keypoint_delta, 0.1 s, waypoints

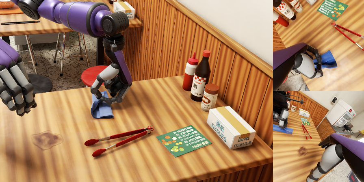R -381 640 957, 0 100 0, 92 0 -40, 168, tips 26 -18 216, 37 182 218, 7 183 219, -22 184 213, -49 181 180. L -94 820 1243, -58 79 -18, -76 -61 -23, 0, tips 29 -71 195, 42 -88 197, 12 -79 110, -18 -75 98, -39 -73 89. Camera 856, 4 53 85, 100 -8 0

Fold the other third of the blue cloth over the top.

R500500501501499500501499500 L491492499540531516553526518t502483492i494515490m500501500r500499500l501500500
